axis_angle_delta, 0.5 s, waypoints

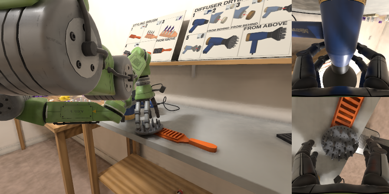R 472 -30 49, -1 -15 -99, -94 -34 6, 126, tips 19 -74 146, 18 74 146, -18 74 146, -18 -74 146. L 541 164 118, 83 56 0, -56 83 0, 68, tips 18 43 146, 18 -42 146, -18 -34 146, -18 35 146. Base. Camera -17 -416 293, 76 61 -22, 62 -78 -4

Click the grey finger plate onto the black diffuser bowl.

right position: -0.1 0.2 -1.0; rotation: 0.57 -0.67 -0.49 0.2; gripper: 10.4; thumb: 0.0 1.5 0.4; index: 0.0 -2.1 0.5; middle: 0.0 -2.1 0.5; ring: 0.0 2.1 0.5
left position: 0.1 0.0 0.1; rotation: -0.39 -0.59 0.70 0.7; gripper: 5.4; thumb: 0.0 -2.8 -0.6; index: 0.1 4.1 -1.3; middle: 0.1 4.0 -1.6; ring: 0.1 -4.1 -1.5
base: 0.0 0.0 0.0
